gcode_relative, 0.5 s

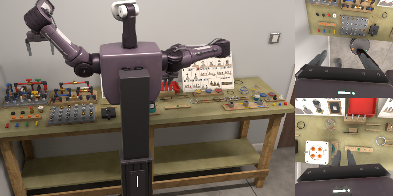R 421 -279 194, 32 8 -94, 15 -99 -3, 20. L 314 466 497, 0 0 -100, 0 -100 0, 110. Base. Camera -1292 133 1064, 86 -14 -49, -16 -99 0

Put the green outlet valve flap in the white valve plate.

T1 G91 G1 X4.4 Y-53.7 Z-51.6 A2.9 B-10.8 C29.5 S19.6
T2 G91 G1 X-0.4 Y-1.0 Z0.4
